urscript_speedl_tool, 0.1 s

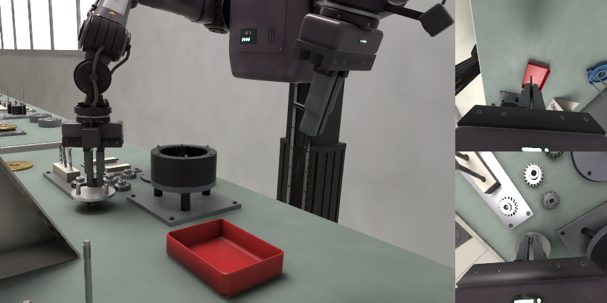R -260 249 784, -1 100 0, 98 1 18, 7. L 107 70 482, -19 97 17, -66 0 -75, 5. Base. Camera 293, 1 22 98, 100 -4 0

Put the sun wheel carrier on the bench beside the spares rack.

speedl(in_tool([-0.002, -0.002, 0.007, 0.00, 0.00, 0.00]), a=5) # right
rq_move(255) # right
speedl(in_tool([0.000, 0.000, 0.000, 0.00, 0.00, 0.00]), a=5) # left
rq_move(255) # left
set_base([0.000, 0.000, 0.00])
